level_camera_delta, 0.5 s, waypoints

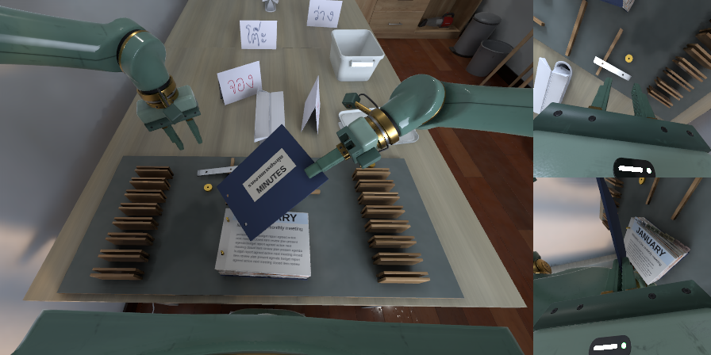R 91 350 249, -79 56 -26, 42 79 45, 4. L -188 391 368, 13 99 -2, -93 12 -34, 36. Base. Head 2 56. Camera 1342, 0 83 56, 100 0 0

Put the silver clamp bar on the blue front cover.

R515564417478546540496 L512533513509564501500 B500500500
